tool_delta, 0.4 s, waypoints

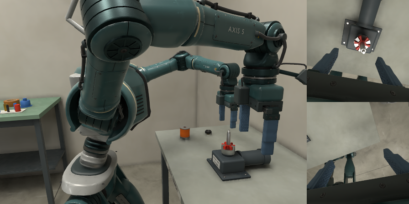R 216 200 451, 0 100 0, -2 0 -100, 110. L 295 311 861, 1 100 0, 16 0 -99, 84. Base. Camera 523, -1 25 97, 100 3 0

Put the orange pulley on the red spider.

R500500500 L484430475500499484500 B500500500
